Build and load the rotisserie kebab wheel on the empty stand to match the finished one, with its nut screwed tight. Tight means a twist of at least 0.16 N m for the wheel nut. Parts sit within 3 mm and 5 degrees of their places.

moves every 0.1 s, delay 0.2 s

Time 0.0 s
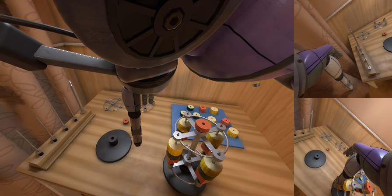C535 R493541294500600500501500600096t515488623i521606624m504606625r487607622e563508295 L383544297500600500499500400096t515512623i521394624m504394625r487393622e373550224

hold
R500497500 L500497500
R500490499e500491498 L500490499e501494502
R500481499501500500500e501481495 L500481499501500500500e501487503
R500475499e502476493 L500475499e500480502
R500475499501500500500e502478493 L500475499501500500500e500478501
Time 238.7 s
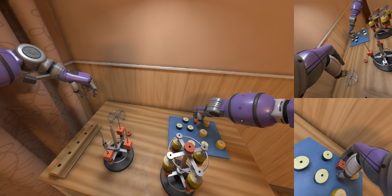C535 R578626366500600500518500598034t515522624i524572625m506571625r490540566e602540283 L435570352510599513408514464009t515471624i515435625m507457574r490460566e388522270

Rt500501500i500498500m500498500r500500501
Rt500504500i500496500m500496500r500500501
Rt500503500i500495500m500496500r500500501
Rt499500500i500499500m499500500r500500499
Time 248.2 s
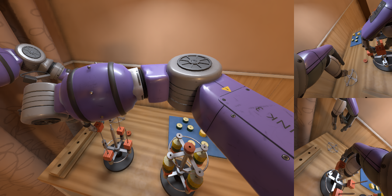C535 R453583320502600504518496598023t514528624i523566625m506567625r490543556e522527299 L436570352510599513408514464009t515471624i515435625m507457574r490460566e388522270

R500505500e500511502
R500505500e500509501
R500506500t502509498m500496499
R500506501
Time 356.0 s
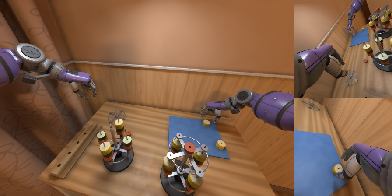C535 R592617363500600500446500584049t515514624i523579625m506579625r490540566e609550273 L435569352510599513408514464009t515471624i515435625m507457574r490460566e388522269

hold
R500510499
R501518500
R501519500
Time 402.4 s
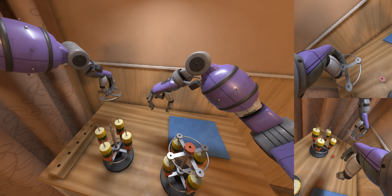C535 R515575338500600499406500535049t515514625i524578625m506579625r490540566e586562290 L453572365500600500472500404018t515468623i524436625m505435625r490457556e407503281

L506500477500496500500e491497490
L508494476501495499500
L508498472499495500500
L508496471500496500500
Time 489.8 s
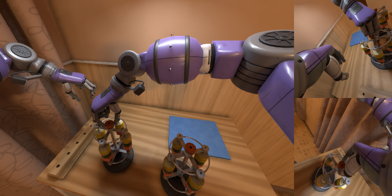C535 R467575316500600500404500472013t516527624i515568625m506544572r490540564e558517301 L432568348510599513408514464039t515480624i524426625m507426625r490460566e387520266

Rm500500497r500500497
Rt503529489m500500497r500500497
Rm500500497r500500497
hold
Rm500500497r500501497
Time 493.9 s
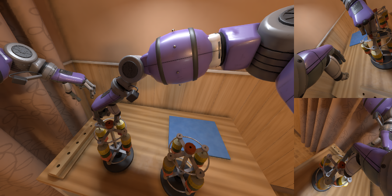C535 R467575316500600500400500498013t514528624i516567625m507545563r490543555e559509298 L432569349510599513408514464039t515480624i524426625m507426625r490460566e387520266

hold
R500500500500502500500t509530489
hold
hold
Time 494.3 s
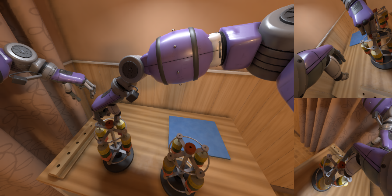C535 R467575317500600500400500500013t514528624i516567625m507545563r490543555e559508298 L432569349510599513408514464039t515480624i524426625m507426625r490460566e387520266

R500500500500501500500
R500500500500502500500
Re498493498
hold
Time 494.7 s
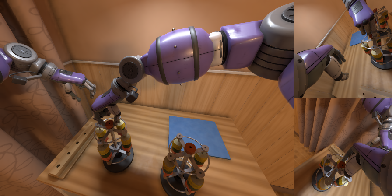C535 R467575316500600500400500501013t514527624i516567625m507545563r490543555e559508298 L432569349510599513408514464039t515480624i524426625m507426625r490460566e387520266

R499499501500502500500t510530488
hold
hold
R500500500500500500500 L500500500
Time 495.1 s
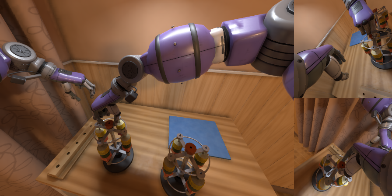C535 R467574316500600500400500503013t515527624i516567625m507545563r490543555e559506297 L432568348510599513408514464039t515480624i524426625m507426625r490460566e386520265

hold
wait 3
R499500500500501500500
R499500500500502500500
hold
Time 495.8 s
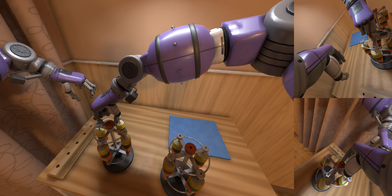C535 R467575316500600500400500502013t516527624i516567625m507545563r490543555e559506297 L432568348510599513408514464039t515480624i524426625m507426625r490460566e386520266

R500500500500502500500
R500500500500503500500
R500500500500503500500
hold
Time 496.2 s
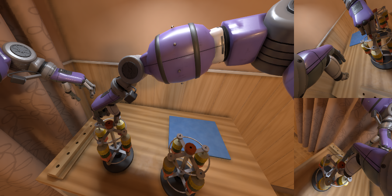C535 R467575316500600500400500504013t515527624i516567625m507545563r490543555e559505297 L432568348510599513408514464039t515480624i524426625m507426625r490460566e386520266

hold
hold
R500500500500500500500
R500500500500499500500t510530488i503473490
R500500500500499500500
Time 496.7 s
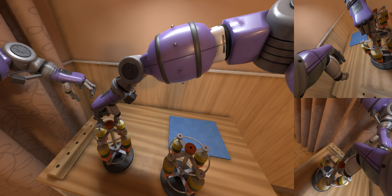C535 R467575316500600500400500505013t515527624i516567625m507545563r490543555e559505297 L432568348510599513408514464039t515480624i524426625m507426625r490460566e386520266

R500499501500498500500
R500500501500497500500
R500500500500497500500i505474491
R500499500500498500500
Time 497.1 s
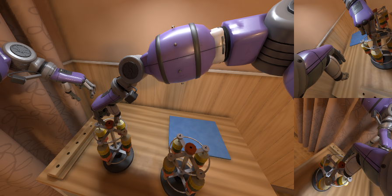C535 R467575316500600500400500502013t516527624i515567625m507545563r490543555e559506297 L432568348510599513408514464039t515480624i524426625m507426625r490460566e387520266

R499499500500497500500t507529489
R499500499500497500500i503472490
R500500498500497500500
R500500499500497500500
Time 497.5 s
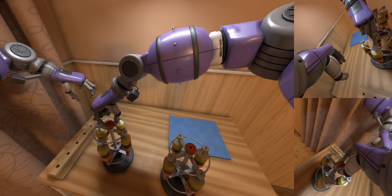C535 R467574316500600500400500496013t520528624i518568625m507545563r490543555e559509298 L432568348510599513408514464039t515480624i524426625m507426625r490460566e387520265

R500500500500497500500t504529489i501471489
hold
R500500500500499499500
R500500500t504528489i504474490
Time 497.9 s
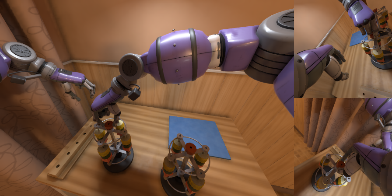C535 R467574316499600500400499492013t520528624i516567625m507545563r490543555e559511299 L432568348510599513408514464039t515480624i524426625m507426625r490460566e387520266

Rt504527490i504476491
R500500500500500500500t503526491
Ri502476491
Rt502527490i502475491
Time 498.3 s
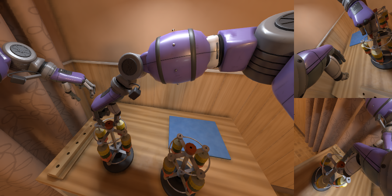C535 R467574316500600500400500491013t520527624i517567625m507545563r490543555e559511299 L432568348510599513408514464039t515480624i524426625m507426625r490460566e387520265

Rt502521493i502481494
Rt502507499i502494499
Rt501500500i502501500
Rt501499500i501501500
Rt501499500i501502500
Rt500498500i500502500
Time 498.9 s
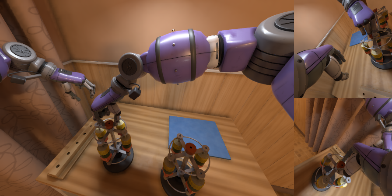C535 R467574316500600500400500491017t519525624i516569625m507545563r490543555e559511299 L432568348510599513408514464039t515480624i524426625m507426625r490460566e387520266

Rt500493499i500505500m500500502r500499502
Rt497494500i499505500m500499505r500499505
Rt497496500i499502500m500500506r500499506
Rt497499500m500500506r500499506
Rt498500500m500500506r500499505
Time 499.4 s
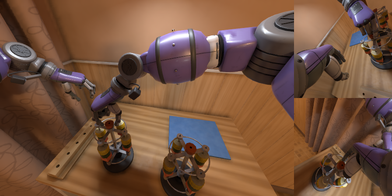C535 R467575316500600500400500491025t518519624i516575625m507544567r490542559e559511299 L432568348510599513408514464039t515480624i524426625m507426625r490460566e387520266

Rr500499504
hold
hold
hold
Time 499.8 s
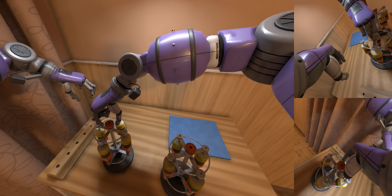C535 R467574316500600500400500491025t516519624i515574625m507544574r490540565e559511299 L432568348510599513408514464039t515480624i524426625m507426625r490460566e387520266

hold
Rt500505500i500496500
R500501499
Ri500496500
Rt500504500i500496500
Rt499504500i499496500
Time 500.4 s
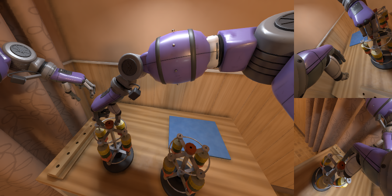C535 R467575316500600500400500491018t516523624i515570625m507544574r490540566e559511299 L432568348510599513408514464039t515480624i524426625m507426625r490460566e387520266

Rt499504500
Rt500502499i501497499
Rt501506498i502492498m500500498r500500498
Rt501507498m500500497r500500497
Rt500508498m500500497r500500497
Rt500508499i501492499m500500497r500500497
Rm500500497r500500497
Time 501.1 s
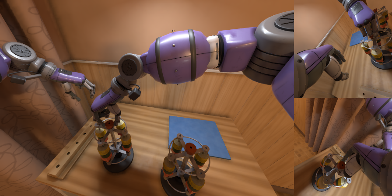C535 R467575316500600500400500491015t516525624i516568625m507544571r490540563e559511299 L432568348510599513408514464039t515480624i524426625m507426625r490460566e387520265

R500500501500499500500m500500497r500500497
hold
R500500500500498500500i500492498m500500497r500501497
R500500500500498500500
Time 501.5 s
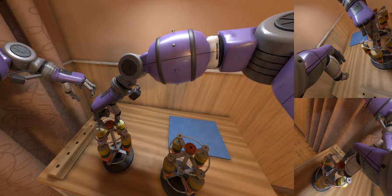C535 R467575316500600500401500490015t516525624i516568626m507544568r490540560e559511299 L432568348510599513408514464039t515480624i524426625m507426625r490460566e387520266

R500500500500498500500i501492498m500500497r500501498
R500500500500498500500
R500500500500497500500m500501498r500501499
hold
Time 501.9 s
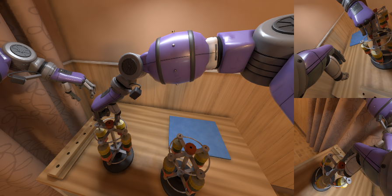C535 R467575316500600500401500487015t516525624i515567625m507544564r490541557e559512299 L432568348510599513408514464039t515480624i524426625m507426625r490460566e387520266

R500501500500498500500
hold
hold
hold
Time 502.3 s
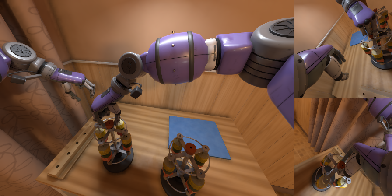C535 R467575316500600500401500484016t516525624i515567625m507545563r490542556e559513300 L432568348510599513408514464039t515480624i524426625m507426625r490460566e387520265

R500500499500499500500
hold
R500500500500499500500
R500500501500498500500
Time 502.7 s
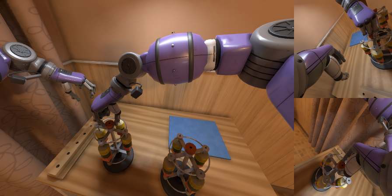C535 R467575316500600500401500483016t516525624i515567625m507545563r490542556e559514300 L432568348510599513408514464039t515480624i524426625m507426625r490460566e387520266

hold
R500500500500498500500
hold
R500501500
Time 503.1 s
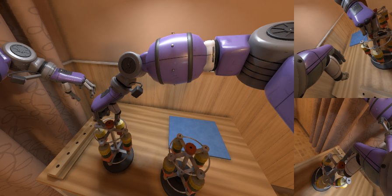C535 R467575316500600500402500481016t516525624i515567625m507545563r490542556e559514300 L432568348510599513408514464039t515480624i524426625m507426625r490460566e387520266

hold
hold
hold
Rt500506499i501494499r500501500
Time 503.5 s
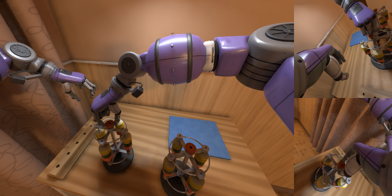C535 R467575316500600500402500480016t516525624i515567625m507545563r490542556e559515300 L432568348510599513408514464039t515480624i524426625m507426625r490460566e387520266

Rt500502500i500498500r500501500
Rt500499500i500501500r500499500
Rt500499500i500501500r500499500
Rt500498500i500502500
Rt500498500i500502500
Rt500495500i500506500m500499502r500500502
Rm500499505r500499505
Rt499497500m500498507r500498506
Rm499499507r500499506
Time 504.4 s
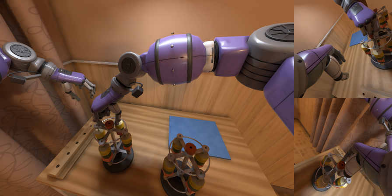C535 R467575316500600500402500480023t516521625i515573626m507544564r490542557e559515300 L432568348510599513408514464039t515480624i524426625m507426625r490460566e387520265

Rm499500506r500499505
Rr500500503
hold
hold
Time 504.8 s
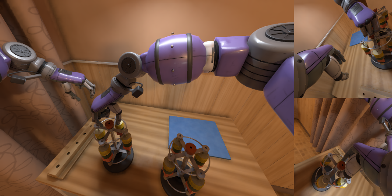C535 R467575316500600500402500480025t515519625i515576626m506543573r490540565e559515300 L432568348510599513408514464039t515480624i524426625m507426625r490460566e387520266

hold
Rm500500501
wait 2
R500496500
R500491500e499494498
R500487500e499492498
R500483501e500491497
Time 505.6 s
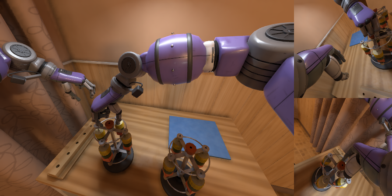C535 R467574316500600500402500480026t515519625i515576626m506543574r490540566e559514300 L432568348510599513408514464039t515480624i524426625m507426625r490460566e387520265

R504481502499501500500e504491497
R510479505500503500500
R521489510500507500500
R530495516500510500500
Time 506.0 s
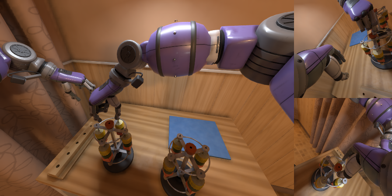C535 R468566317500600500402500481026t515519625i515576626m506543574r490540566e561510298 L432568348510599513408514464039t515480624i524426625m507426625r490460566e386520266

R534502518499511500500e528498492
R533502518500511500500e525497491
R532502518500512500500e524498491
R531503518500512500500e522499491
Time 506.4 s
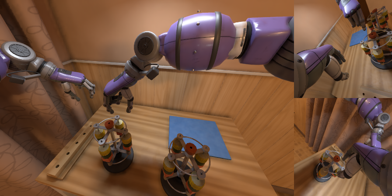C535 R481564323500600500400500496026t515519625i515576626m506543574r490540566e572508295 L432568348510599513408514464039t515480624i524426625m507426625r490460566e386520265

R530505515500510499500
R531504515500510499500
R531507512500510500500
R531507510500509500500
